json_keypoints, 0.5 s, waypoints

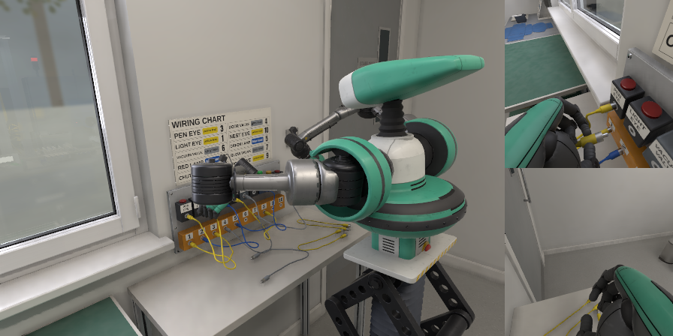R 447 -197 282, 44 -30 -85, -57 -82 0, 10, tips 17 29 106, 17 65 108, 6 43 74, -10 40 66, -21 39 59. L 529 274 215, 50 -9 -86, -2 -100 9, 2, tips 17 -34 106, 20 -57 108, 7 -45 63, -10 -43 56, -22 -42 51. Base. Camera -371 810 666, 74 -61 -27, -65 -76 -5
{"right": {"points": [394.6, -161.5, 383.4, 456.1, -185.0, 281.9, 438.9, -210.0, 281.8], "thumb": [17.2, 29.0, 106.2], "index": [17.4, 65.3, 107.8], "middle": [6.3, 43.5, 74.2], "ring": [-10.0, 40.0, 66.1], "little": [-20.9, 39.5, 59.1]}, "left": {"points": [468.0, 284.9, 318.0, 528.4, 263.0, 216.1, 528.8, 284.9, 214.0], "thumb": [16.8, -34.2, 105.9], "index": [19.5, -57.1, 108.1], "middle": [6.6, -45.3, 62.7], "ring": [-9.9, -43.2, 55.6], "little": [-21.8, -41.8, 50.5]}, "base": [0.0, 0.0, 0.000]}

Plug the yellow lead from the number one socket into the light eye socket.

{"right": {"points": [394.7, -161.4, 383.3, 456.3, -184.7, 281.8, 438.9, -210.0, 281.7], "thumb": [17.2, 28.6, 106.5], "index": [17.1, 65.7, 107.7], "middle": [6.2, 43.6, 73.7], "ring": [-10.1, 40.0, 65.7], "little": [-21.4, 39.5, 58.7]}, "left": {"points": [497.0, 283.9, 302.5, 554.4, 260.2, 199.3, 555.5, 280.0, 197.3], "thumb": [18.4, -42.2, 101.9], "index": [20.4, -47.1, 102.7], "middle": [6.6, -45.4, 62.7], "ring": [-10.0, -43.5, 55.4], "little": [-21.4, -41.8, 50.5]}}
